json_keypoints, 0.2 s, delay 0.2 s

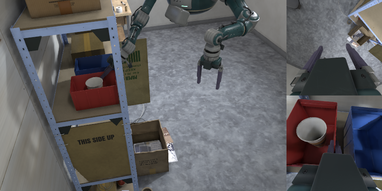R 536 -261 632, 54 -50 -68, -70 -72 -3, 3. L 396 295 704, 0 0 -100, 0 -100 0, 80. Camera 1305 631 1379, -62 -49 -61, -58 81 -6
{"right": {"points": [470.7, -201.5, 713.5, 543.5, -253.2, 632.6, 527.6, -269.6, 632.0]}, "left": {"points": [396.2, 295.4, 823.8, 396.1, 245.4, 703.8, 396.1, 345.4, 703.8]}}

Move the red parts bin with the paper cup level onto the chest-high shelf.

{"right": {"points": [472.4, -201.2, 713.7, 550.8, -247.2, 633.0, 523.7, -275.1, 631.9]}, "left": {"points": [396.4, 295.4, 824.0, 396.4, 245.4, 703.9, 396.4, 345.4, 704.0]}}
